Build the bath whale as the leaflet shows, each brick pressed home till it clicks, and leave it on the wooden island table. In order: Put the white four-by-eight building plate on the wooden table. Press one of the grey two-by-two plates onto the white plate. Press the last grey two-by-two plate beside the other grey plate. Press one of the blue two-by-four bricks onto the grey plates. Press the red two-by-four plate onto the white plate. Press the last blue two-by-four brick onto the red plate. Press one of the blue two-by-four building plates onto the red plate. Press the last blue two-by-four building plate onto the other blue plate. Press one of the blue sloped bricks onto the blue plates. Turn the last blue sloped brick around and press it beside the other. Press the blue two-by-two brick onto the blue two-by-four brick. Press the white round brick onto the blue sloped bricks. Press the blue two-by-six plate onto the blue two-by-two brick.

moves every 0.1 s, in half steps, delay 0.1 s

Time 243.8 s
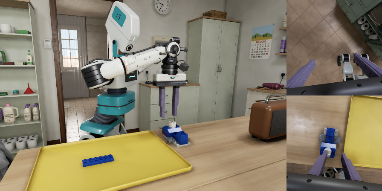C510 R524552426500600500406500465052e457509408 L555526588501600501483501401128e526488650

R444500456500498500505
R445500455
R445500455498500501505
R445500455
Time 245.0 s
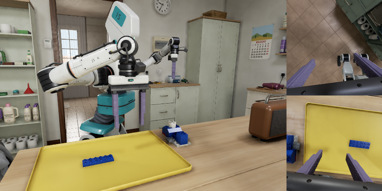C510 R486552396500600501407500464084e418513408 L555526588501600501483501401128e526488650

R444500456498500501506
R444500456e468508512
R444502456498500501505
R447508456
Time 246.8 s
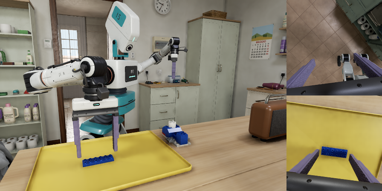C510 R464568379500600500407500463100e399516416 L555526588501600501483501401128e526488650

R500508500
R500508500500498500500
R498508501
R498510501
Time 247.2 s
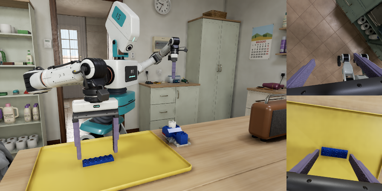C510 R464569379500600500407500463100e399516416 L555526588501600501483501401128e526488650

R500510500
R500508500
R500508500
R500508500
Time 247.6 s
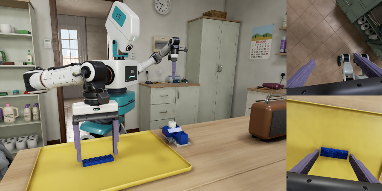C510 R464571379500600500407500462100e399516417 L555526588501600501483501401128e526488650

R500508500
R500506500
hold
hold
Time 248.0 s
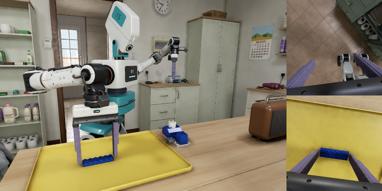C510 R464573379500600500407500462100e398516417 L555526588501600501483501401128e526488650

hold
hold
R500502500
hold
R500502500
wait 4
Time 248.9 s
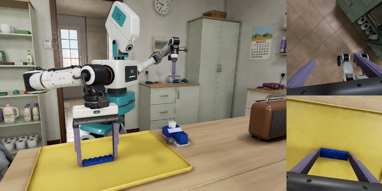C510 R464574379500600500407500462100e398516417 L555526588501600501483501401128e526488650

R500500500500500503460
R500500500500500503460
R500500500500500500460
hold
hold
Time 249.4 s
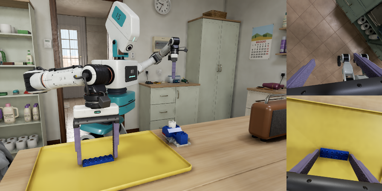C510 R464574379499600500407499462100e399516417 L555526588501600501483501401128e526488650

R502500499500500500460
R500500500500500500490
R500500500500500500490
R500500500500500500490
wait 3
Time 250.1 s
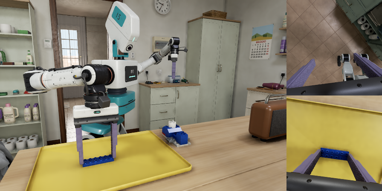C510 R464574379499600500407499462089e399516417 L555526588501600501483501401128e526488650

hold
R500488500
R499472498
R499456498
R500444500
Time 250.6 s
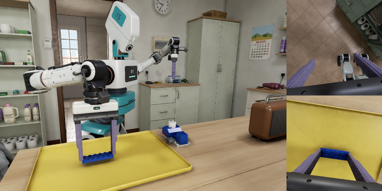C510 R464571379499600500407499462089e399516416 L555526588501600501483501401128e526488650

R503434500
R507432502
R527448513
R549466524
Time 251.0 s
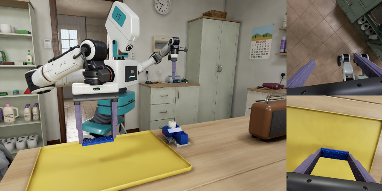C510 R465555380500600500407500462089e402515415 L555526588501600501483501401128e526488650

R563484528500502500500
R567496529500502500500
R567500532
R567500532
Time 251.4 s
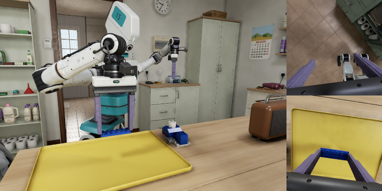C510 R479552386499600500407499463089e412514410 L555526588501600501483501401128e526488650

R567500529
R567502529
R567502529
R566500531
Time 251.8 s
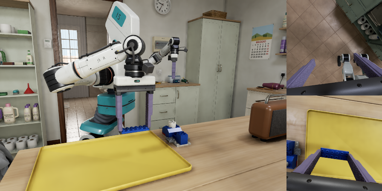C510 R494552393499600500407499463089e424513407 L555526588501600501483501401128e526488650

R566500531500502500500e554490496
R567502529
R569502531
R567502532
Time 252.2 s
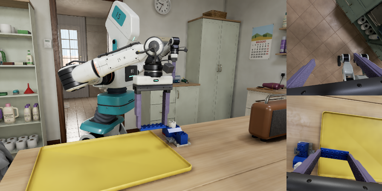C510 R509552400498600500407498464089e437511406 L555526588501600501483501401128e526488650

R567500532500500497500
R567500532e557490509
R569500531
R569498531
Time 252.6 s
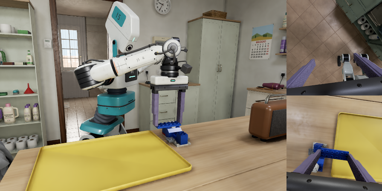C510 R524553407499600500407499464089e451510407 L555526588501600501483501401128e526488650

R562504529
R552514524499502498500
R533526514
R515532505500500500500
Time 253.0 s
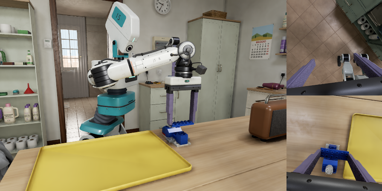C510 R537555413499600500406499465089e464509410 L555526588501600501483501401128e526488650

R504530502
R501524502
R500512500
hold
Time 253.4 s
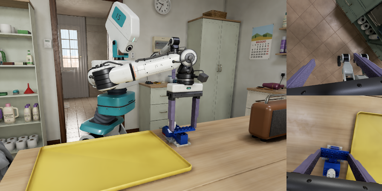C510 R538560413499600500406499465089e465512411 L555526588501600501483501401128e526488650

hold
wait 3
R500502503
R500504503
R500504500
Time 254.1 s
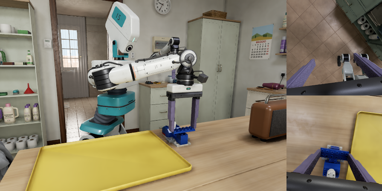C510 R538561413499600500406499465089e465512410 L555526588501600501483501401128e526489650

R499504498
hold
R500502500
R500502500
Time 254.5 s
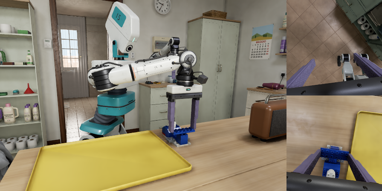C510 R538562413499600500406499465089e465512410 L555526588501600501483501401128e526489650

R500502500
hold
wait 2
R500502500
R500504500
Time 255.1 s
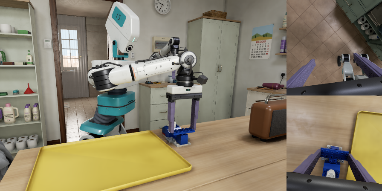C510 R538562413499600500406499465089e465512410 L555526588501600501483501401128e526489650

R500504500
R500504500
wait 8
R500504500
hold
R500506500
hold
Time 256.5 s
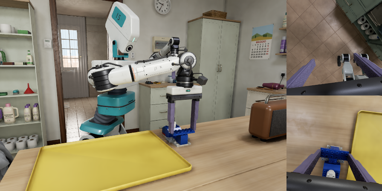C510 R538563413499600500406499465089e464513410 L555526588501600501483501401128e526489650

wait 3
R500508500
R500510500
R500512500
R500514500
R500516500
R500516500
hold
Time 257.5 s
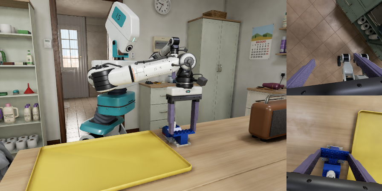C510 R538563413499600500406499465089e464513410 L555526588501600501483501401128e526489650

R500516500
hold
R500518500
hold
hold
R500520500
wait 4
R500516500
R500512500
R500508500
R500506500
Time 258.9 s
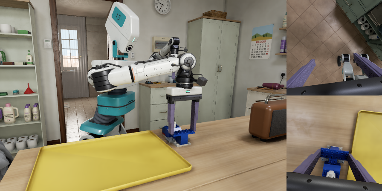C510 R538563413499600500406499465089e464513410 L555526588501600501483501401128e526489650

R500504500
R500502500
hold
hold
R500500500500500500517
R500498500
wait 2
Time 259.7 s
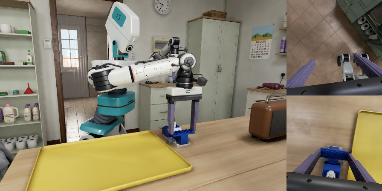C510 R538563413499600500406499465089e464513410 L555526588501600501483501401128e526488650

hold
hold
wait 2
R500488500
R500474500500500500505
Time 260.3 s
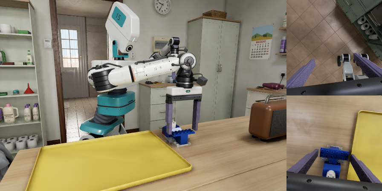C510 R538563413499600500406499465106e464513410 L555526588501600501483501401128e526488650

R498458501e505476503
R494448500
R477452491
R457464481500500500504
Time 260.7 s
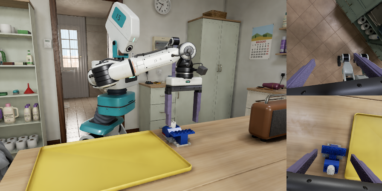C510 R537553413499600500406499465111e465509411 L555526588501600501483501401128e526489650

R444480477
R437494475501500502503
R434500472
R434500472500500500503
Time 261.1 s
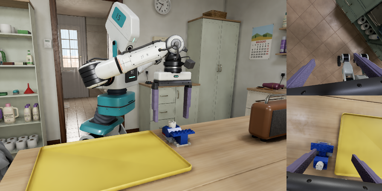C510 R526549408499600500406500465117e455509408 L555526588501600501483501401128e526489650

R434500472
R435500474501500502503
R435500474
R437500475
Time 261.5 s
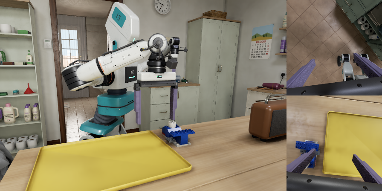C510 R509549402500600500406500465123e441511406 L555526588501600501483501401128e526489650

R441500477
R445502479498500501504
R452502481
R459500483
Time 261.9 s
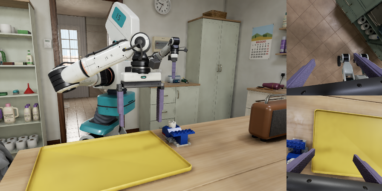C510 R496549396500600500406500465127e429513406 L555526588501600501483501401128e526489650

R470500486
R481500493
R490500498
hold
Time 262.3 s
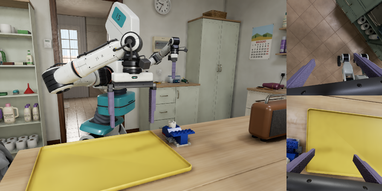C510 R491549394499600500406499465127e423514407 L555526588501600501483501401128e526489650

hold
hold
hold
hold
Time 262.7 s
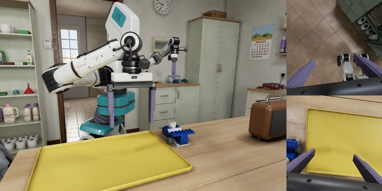C510 R490549394499600500406499465127e422514407 L555526588501600501483501401128e526489650

hold
hold
hold
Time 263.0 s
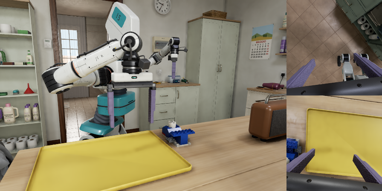C510 R490549394499600500406499465127e423514407 L555526588501600501483501401128e526489650

hold
hold
hold
hold
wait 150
done
